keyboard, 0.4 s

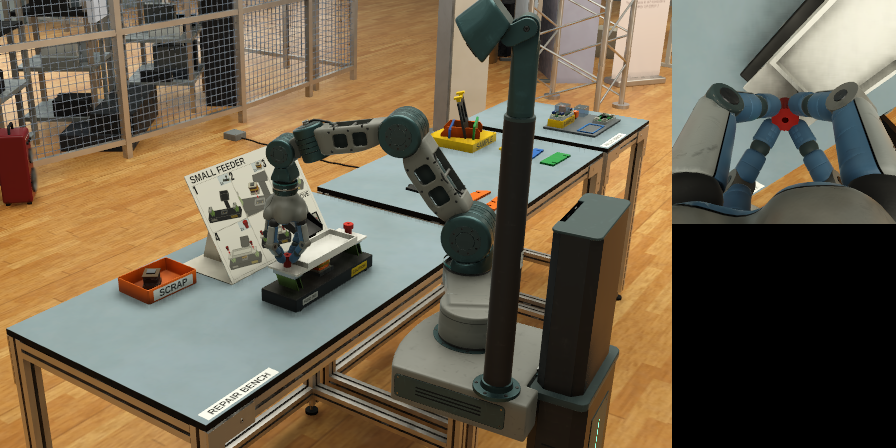R -116 863 1897, 0 100 0, 81 0 -58, 18, tips 0 -17 156, 19 0 156, 0 20 157, -18 0 156. Base. Camera 995, 0 38 92, 100 0 0

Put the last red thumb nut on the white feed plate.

> s1 e38 x15
